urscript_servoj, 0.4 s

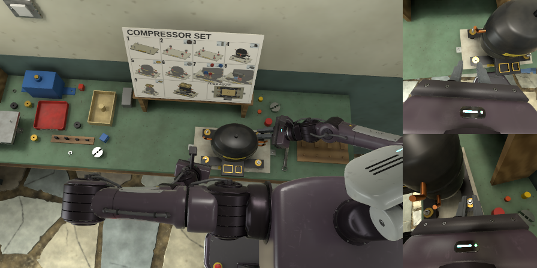R joints 47 26 -97 78 -16 2 -136, 431 72 59, 14 73 -67, 98 -18 0, 12. L joints 21 90 -98 127 24 -29 -113, 292 305 130, 56 -10 -82, -17 -98 0, 32. Torso joints 940. Base. Camera -15 275 1339, 32 2 -95, 5 -100 0
servoj([0.8171, 0.4621, -1.6956, 1.3529, -0.2812, 0.0355, -2.3814]) # right
rq_move(228) # right
servoj([0.3703, 1.5660, -1.7105, 2.2205, 0.4264, -0.5042, -1.9673]) # left
rq_move(180) # left
set_torso([0.940])
set_base([0.000, 0.000, 0.0000])

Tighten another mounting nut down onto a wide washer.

servoj([0.7513, 0.4876, -1.6633, 1.4169, -0.1870, -0.0942, -2.3310]) # right
rq_move(255) # right
servoj([0.3708, 1.5647, -1.7101, 2.2194, 0.4252, -0.5049, -1.9665]) # left
set_base([0.000, 0.000, -0.0001])
